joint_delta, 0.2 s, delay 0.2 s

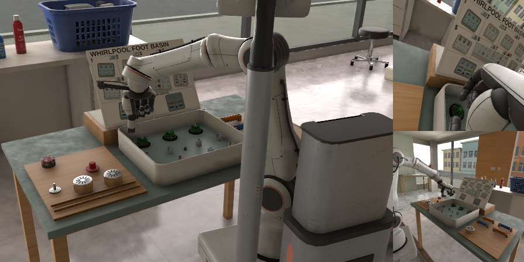R joints -35 6 105 -55 52 61, 605 269 111, 8 5 -100, 96 -26 7, 21, tips 24 37 155, 24 97 156, 9 62 105, -14 58 94, -31 55 84. Torso joints 347. Base. Camera -795 582 754, 84 -34 -42, -36 -93 2

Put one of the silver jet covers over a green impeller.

R500500500500500500565t500455522i497548521m500500500r500500500l501500500
